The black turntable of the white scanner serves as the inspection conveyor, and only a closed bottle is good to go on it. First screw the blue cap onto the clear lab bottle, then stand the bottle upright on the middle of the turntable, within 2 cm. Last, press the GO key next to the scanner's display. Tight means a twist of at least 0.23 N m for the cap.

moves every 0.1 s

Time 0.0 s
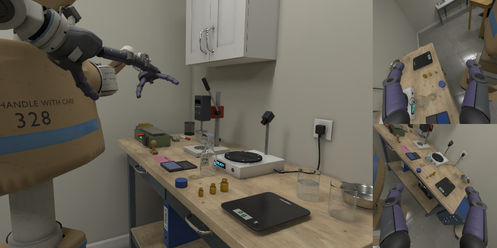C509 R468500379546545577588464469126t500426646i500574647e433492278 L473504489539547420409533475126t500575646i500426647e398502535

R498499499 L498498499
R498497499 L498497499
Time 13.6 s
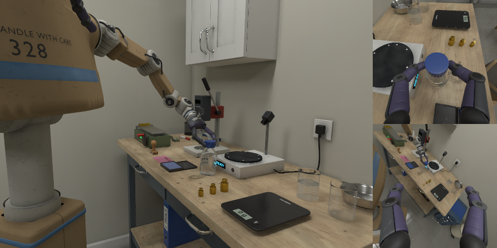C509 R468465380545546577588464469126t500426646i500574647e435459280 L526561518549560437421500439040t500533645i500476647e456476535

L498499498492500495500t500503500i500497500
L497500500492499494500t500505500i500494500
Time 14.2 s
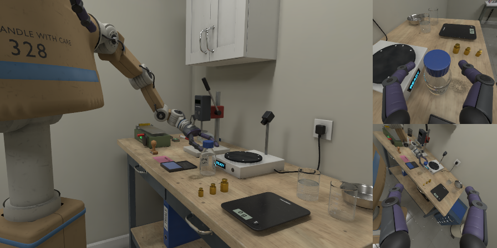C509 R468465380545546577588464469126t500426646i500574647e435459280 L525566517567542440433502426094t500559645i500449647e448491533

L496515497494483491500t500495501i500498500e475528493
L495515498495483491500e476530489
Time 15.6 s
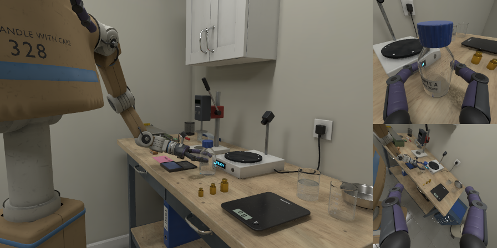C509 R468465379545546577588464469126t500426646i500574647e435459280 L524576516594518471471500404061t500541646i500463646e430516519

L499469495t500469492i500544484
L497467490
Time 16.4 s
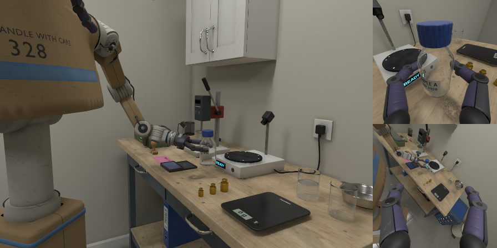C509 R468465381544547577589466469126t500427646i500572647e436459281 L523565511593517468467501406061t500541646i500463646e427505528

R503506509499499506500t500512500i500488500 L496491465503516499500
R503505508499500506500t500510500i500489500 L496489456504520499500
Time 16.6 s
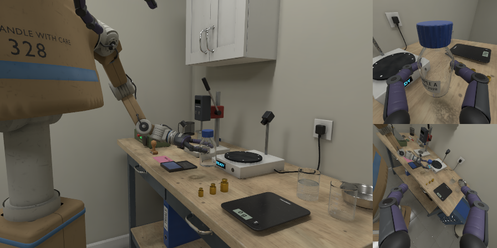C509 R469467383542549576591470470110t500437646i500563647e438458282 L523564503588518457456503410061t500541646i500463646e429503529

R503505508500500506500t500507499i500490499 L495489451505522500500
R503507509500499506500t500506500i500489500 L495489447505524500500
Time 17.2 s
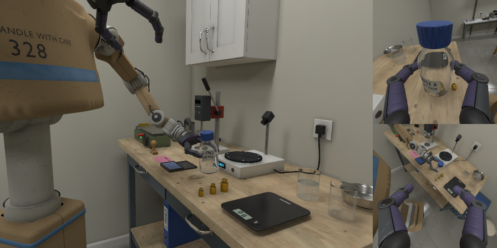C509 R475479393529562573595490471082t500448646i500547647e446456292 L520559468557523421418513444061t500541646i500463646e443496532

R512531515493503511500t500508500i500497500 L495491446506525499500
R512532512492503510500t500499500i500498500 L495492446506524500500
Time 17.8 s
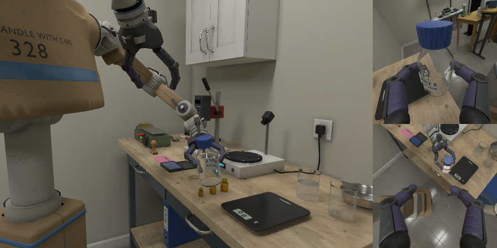C509 R484502399521580556593502463070t500454646i500541647e454453307 L517557434511532406402518495061t500541646i500463646e463498522

R514534497489506503500t500502500i500503500e508495524 L496496444506525499500
R516533493488506502500t500502500e507494524 L496496444506525500500
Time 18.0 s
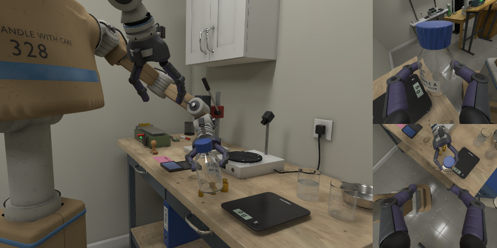C509 R487509398521585548591501459071t500455646i500542647e455452312 L516557422494536407403519513061t500541646i500463646e473499513

R517530489488507501500i500501500e506496522 L496497443506524500500
R518528486488507500500 L495498443506524499500
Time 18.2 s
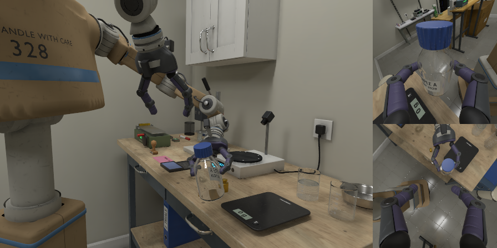C509 R492516395522589540589498455070t500456646i500543647e457451316 L516557410478539411406518531061t500541646i500463646e483498500

R519524482487507498500 L495499446506523499500
R520522480486506497500e503491522 L496498451506520499500
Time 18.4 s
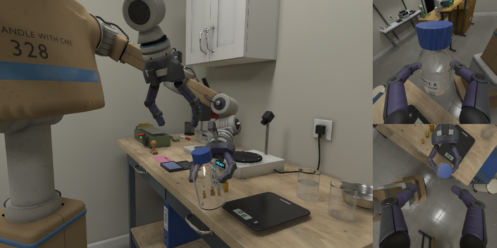C509 R497522391525592530587493451070t500456646i500543647e457451321 L515557399464542417413516546061t500541646i500463646e492495482

R520519480487506496500e502491521 L497497464505515498500
R518517483489505496500 L497497477503510498500
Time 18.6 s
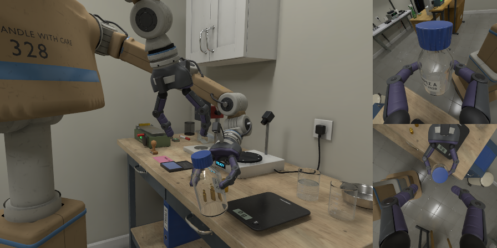C509 R502526387528594521584486448070t500456646i500543647e458449325 L515557393456545422418516555061t500541646i500463646e495491465

R512515492494503497500 L497498490
R507513498497502498500 L497497497500501499500
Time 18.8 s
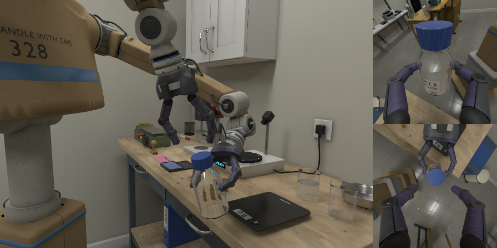C509 R504529385530594517583483448070t500456646i500543647e458450328 L515557391454546424420516557061t500541646i500463646e494490459

R502508500 L497498500
hold
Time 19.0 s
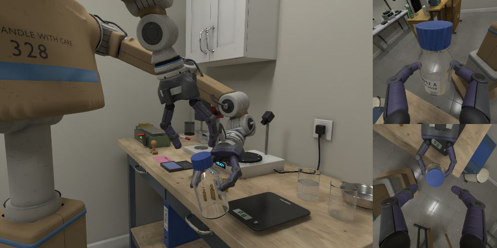C509 R505531386530594516583482447070t500456646i500543647e459451329 L515557391455546423420516557061t500541646i500463646e494490459

hold
hold
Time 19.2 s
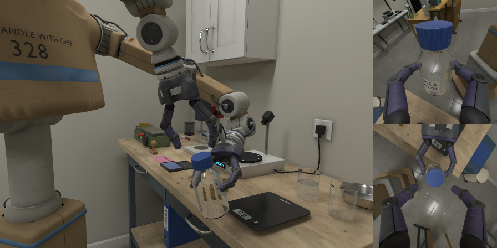C509 R505531385531594516583482447070t500456646i500543647e459451329 L515557391455546423420516557061t500541646i500463646e494490459

hold
hold
R497497500 L495497501
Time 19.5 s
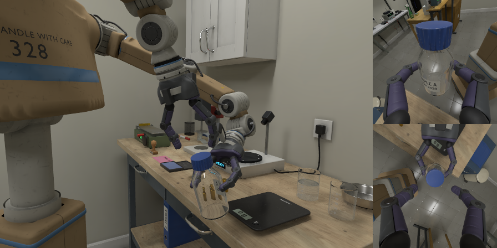C509 R505531385531594516583482447070t500456646i500543647e459451329 L515557391455546423420516557061t500541646i500463646e494491459

R496497499 L494497501
L495497501
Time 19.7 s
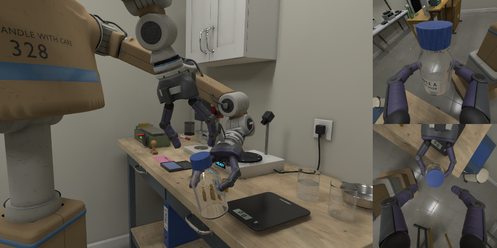C509 R504531386531594516583482447070t500456646i500543647e459451329 L514557391455546423420516557061t500541646i500463646e495490460

hold
hold
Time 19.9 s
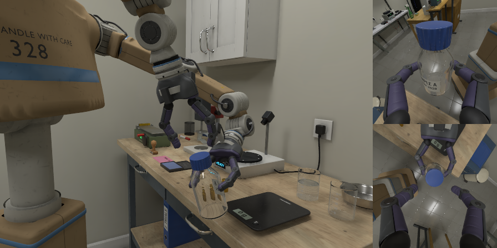C509 R504531385531594516583482447070t500456646i500543647e459451329 L514557391455546423420516557061t500541646i500463646e495490460

R503508504t500501500i500498500 L498496502505499497500
R507518509t500507499i500490499 L499495504508498494500
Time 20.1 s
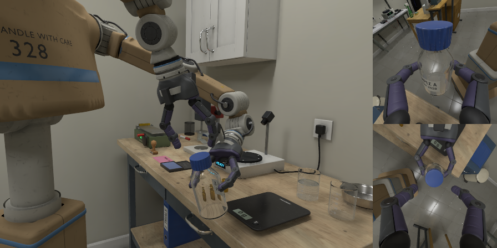C509 R505532386531594516583482447070t500456646i500543647e459452330 L514557391456548424419516557061t500541646i500463646e495490461

R508522510t500504500i500495500 L499495504506499495500
R507520507t500510500i500491500 L498496502
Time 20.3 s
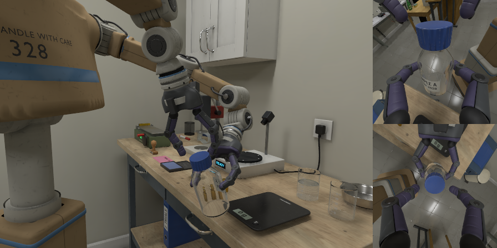C509 R507537389530594516583482447060t500461646i500537646e459455333 L515557393459554426419516557061t500541646i500463646e496488465

R503513503t500512500i500488500
R500505500t500512500i500488500
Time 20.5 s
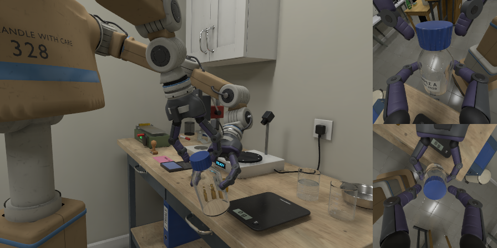C509 R509541390530594516583482447050t500466646i500533647e460458335 L515557393459554427420516557061t500541646i500463646e496488465

Rt500512500i500488500
Rt500506499i500490498
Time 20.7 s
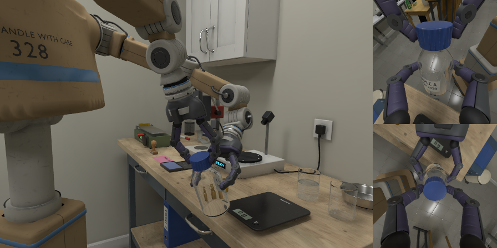C509 R509541390530594516583482447042t500471646i500529647e460458335 L515557393459554427420516557061t500541646i500463646e496488465

Rt500516494i500475491
R498499500501503500500t500526489i500461482 L496497500500499500500
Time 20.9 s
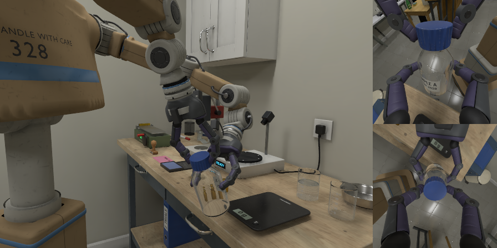C509 R509541390531594516583482447041t500471646i500529647e460458335 L515557393459554427420516557061t500541646i500463646e496488465

R498499500507521503500t500527489i500461482 L496497500499496500500
R498499499513540507500t500529489i500459481 L496498501497492499500
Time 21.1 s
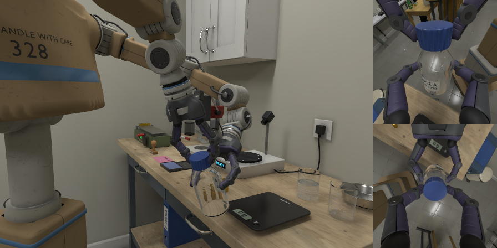C509 R509541390531594516576486437039t500472645i500528646e460459335 L514557393461554425418517555061t500541646i500463646e496489468

R498499499516549508500t500528489 L496498501496489498500
R498499500517551508500 L496498501496487498500
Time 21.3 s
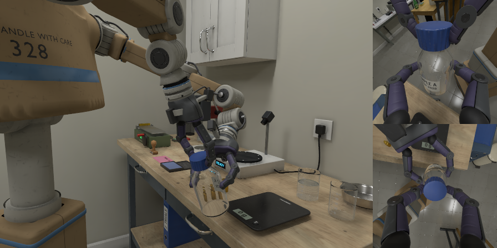C509 R509541390530594516549499413039t500472645i500528646e460462335 L514557393467552421415519548061t500541646i500463646e494493476

R498499499517551508500 L496498501496486498500
R498499499517551509500 L497498501495485497500
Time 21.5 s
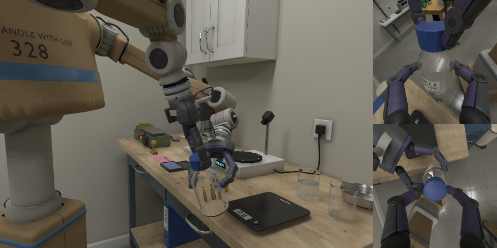C509 R509541390531594516514512402039t500473645i500528646e460465334 L514557393476551417410522539061t500541646i500463646e490497484

R498499499517552509500 L497498500494484497500
R498499499516551508500e500505504 L497498500494484497500
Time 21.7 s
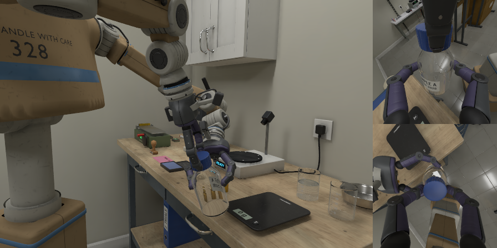C509 R509541390530594516475524406039t500473645i500528646e460468334 L514557393487548413407525527061t500541646i500463646e485502491

R498499499516550508500e500501502 L496498500494484497500
R498499500517551508500e500501502 L496498500494483497500
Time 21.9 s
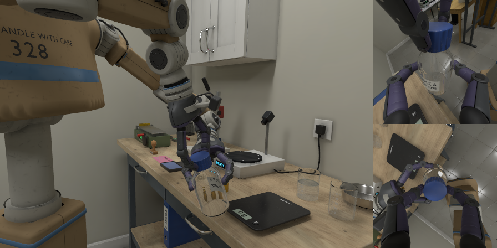C509 R509541390530594516441531425039t500473645i500528646e460468334 L514557393499545410405528515061t500541646i500463646e480506496

R498499500516551508500e500500504 L496498500494483497500
R499499499517551508500e501499504 L496498500494483497500
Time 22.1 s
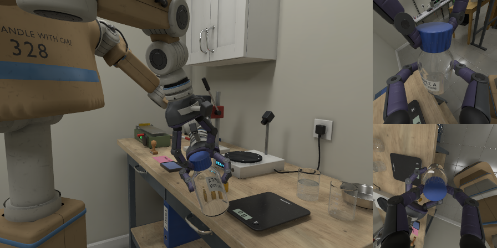C509 R509541390530594515417534456039t500472645i500528646e460468335 L514557393511541409405530502061t500541646i500463646e474509500

R499499499517552508500e500498501 L496499500494482497500
R498499499517551508500 L496499499494482497500
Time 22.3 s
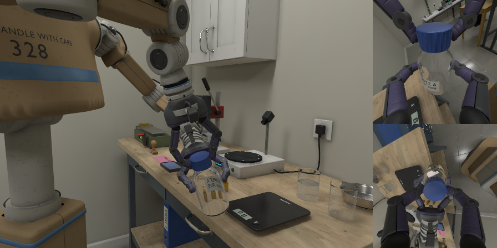C509 R509542390530594516405531495039t500473645i500528646e460468334 L514557393524537410406532489061t500541646i500463646e469513502

R498499499517551508500e500502501 L496499498493482497500
R498499498517551509500e500499502 L496499498493482497500e475518496
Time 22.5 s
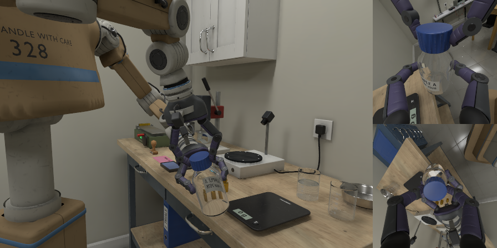C509 R509542390530594516409523533039t500473645i500528646e460468334 L514557393536532412409533475061t500541646i500463646e463517502

R499499499517551509500e500501502 L496498498494483497500
R498499500516551508500e500501503 L496499498495483497500
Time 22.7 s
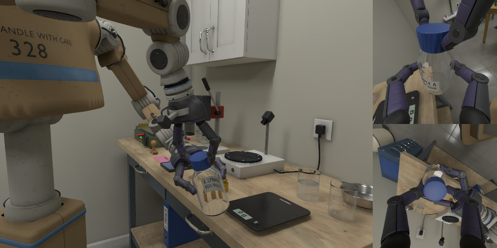C509 R509541390530594516426512567039t500473645i500528646e460468334 L514557393547528416414534463061t500541646i500463646e458521501

R498500499516552508500e500500502 L496499498494483497500
R498499499517552509500e500501501 L495499498494484496500
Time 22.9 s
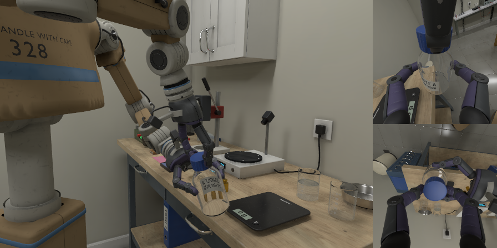C509 R509542390530594516456499590039t500473645i500528646e460468335 L514557394558524422420533451060t500541646i500463646e452525498

R498499499517552509500e499502499 L496499498495484496500
R499499499517551508500e500500500 L496499497496485497500
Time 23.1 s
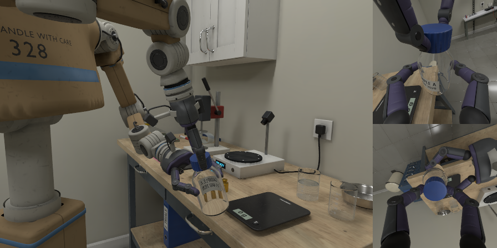C509 R509542390530594516493485599039t500473645i500528646e459469334 L514557394567519428427533441060t500541646i500463646e446528494

R499499499517551508500 L496499497496486498500
R499499499517551509500e500502501 L496499498495487497500
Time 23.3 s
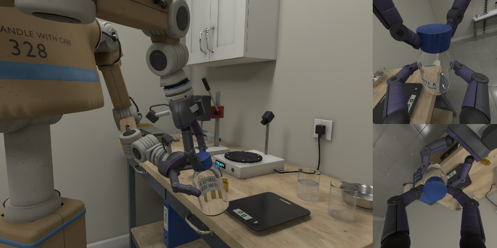C509 R509542390530594517530474592039t500473645i500528646e459469334 L513557394574516435434532433060t500541646i500463646e441531489

R498499499517552509500e500499500 L497499498496487497500
R498499499515548508500 L497498498497489498500
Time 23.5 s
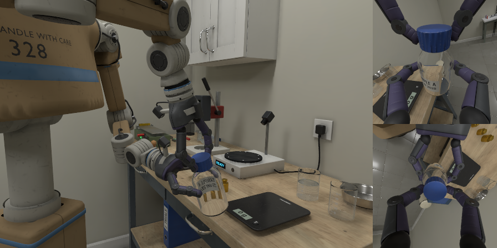C509 R509542390530594517564467570039t500473645i500528646e459469334 L513557394580513442441531426060t500541646i500463646e437533484

R498498499510530505500 L497498498498493499500
R499499500504512501500
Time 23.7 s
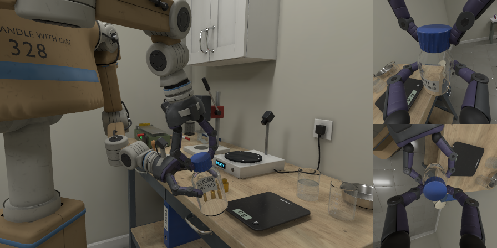C509 R509542390530594517580466549039t500473645i500528646e459471334 L513557393583511446445531422060t500541646i500463646e434534480

hold
hold
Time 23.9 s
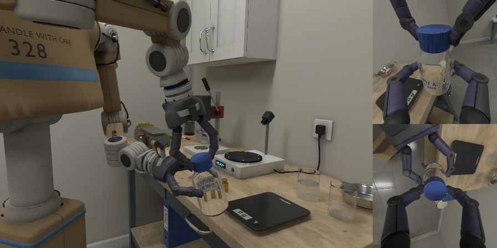C509 R509542390530594516581465547039t500472645i500528646e459471335 L513557393584511447446531422060t500541646i500463646e434534480

R498498499507521504500e501494501
R498498499514542507500 L498498499
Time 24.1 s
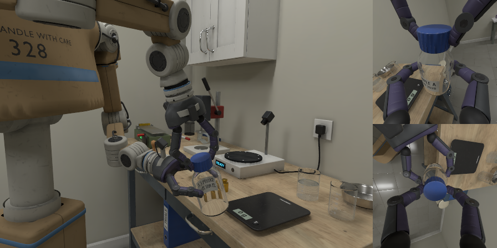C509 R509542390530594516587466537039t500473645i500528646e459470335 L513557393584511446446531422060t500541646i500463646e434534480

R498499499517552508500
R498499499516550508500
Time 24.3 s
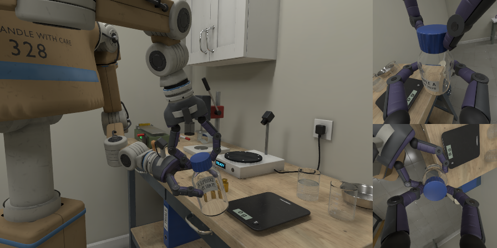C509 R509542390530594516595470499039t500473645i500528646e459472335 L513557393584511446446531422060t500541646i500463646e434534480

R499499499510532505500
R499499499504513502500
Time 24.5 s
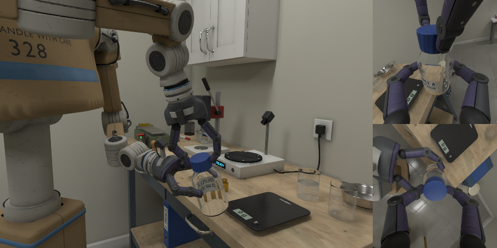C509 R509542390530594516593475472039t500473645i500528646e459474335 L513557393583511446445531422060t500540646i500463646e434534480

R498498499501503500500
R498498499
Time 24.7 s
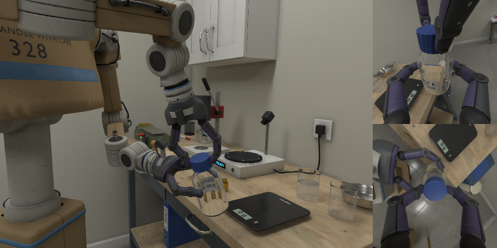C509 R509542390530594516592476470039t500473645i500528646e459474335 L513557393583511446445531422060t500540645i500463647e434534481

L499498500499498499500
hold
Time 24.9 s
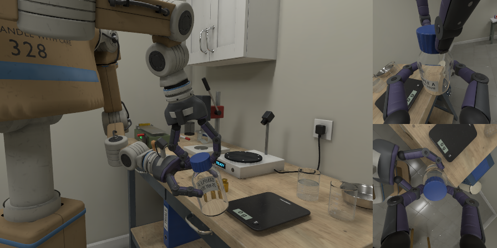C509 R509542390530594516592476470039t500473645i500528646e459474335 L513557393583511446445531422060t500540645i500463647e434534480

hold
R499499499504512502500 L498498500500499500500
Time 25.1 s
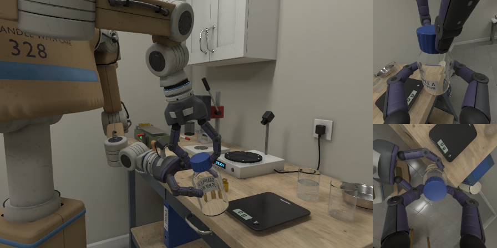C509 R509542390530594516592476470039t500473645i500528646e459474335 L513557393584511446446531422060t500540645i500463647e434534480

R498499499507521503500
R498498499505517502500
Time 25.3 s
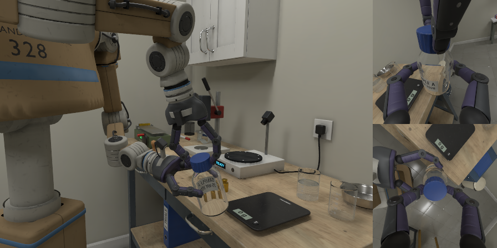C509 R509542390530594516588479456039t500473645i500528646e459475335 L513557393583511446445531422060t500540645i500463647e434534480

hold
hold
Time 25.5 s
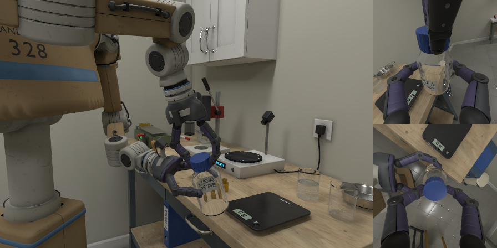C509 R509542390530594516585481452039t500473645i500528646e459475335 L513557393583511445445531423060t500539645i500462647e434534481

R499499499500500500500t500521493i500468487 Lt500472493i500546482
R499499499500498499500t500507498i500488497
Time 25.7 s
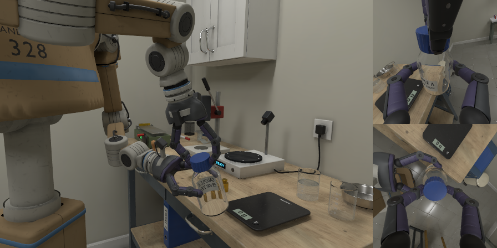C509 R509542390530594516586480453039t500472645i500528646e459475336 L513557393583511445445531423060t500539645i500462647e435534481

R498498499500499499500t500499500i500501500
R497496498500499499500
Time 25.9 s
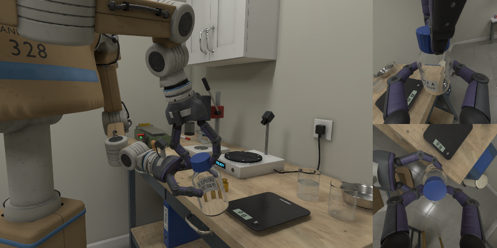C509 R509542390531594516587480455041t500471646i500529646e459475335 L513557393583511446445531422060t500540645i500463647e434534481

R494485496499493495500t500498500i500503500e502490489
R491472493498486490500t500499500i500501500e501481473 L499498500
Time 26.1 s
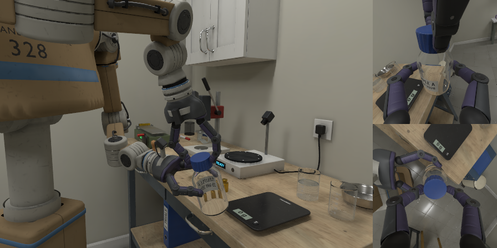C509 R508540389533593517588477459045t500470646i500531647e459474333 L513557394584511446446531422060t500540645i500462647e434534480

R492463485497482485500t500492500i500508500e499472460 L500498503499499500500
R495463476497480482500t500493500i500506500e494476450 L501497508499498500500
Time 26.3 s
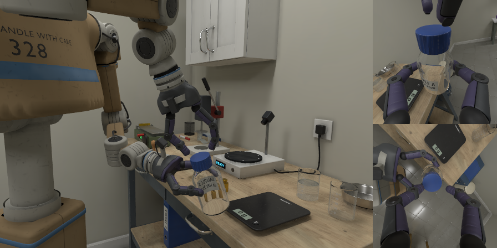C509 R507532387540589520589466471047t500468646i500532647e459468325 L513557394584511447446530421060t500540645i500462647e434534480

R501468470498481481500t500483500i500517500e488490446 L504496520499497501500
R507474469499484481500t500495500i500505500 L508494531499496501500
